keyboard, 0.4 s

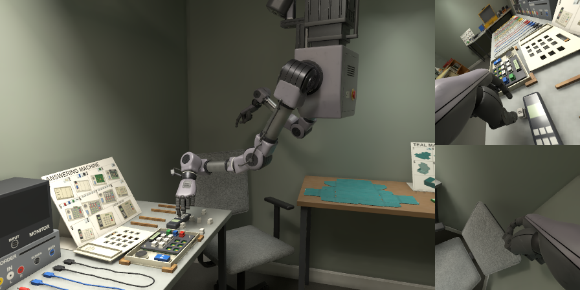R 175 174 2007, 0 100 0, -83 0 55, 0, tips 33 78 94, 26 110 121, 5 40 64, -11 37 59, -27 36 54. L -148 474 1322, 0 100 0, 14 0 99, 16, tips 15 -25 125, 22 -68 125, 5 -44 74, -11 -40 66, -27 -38 60. Base. Camera 543, 0 14 99, 100 1 0

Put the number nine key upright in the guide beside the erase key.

L> x1 B -1 -1 -0.2
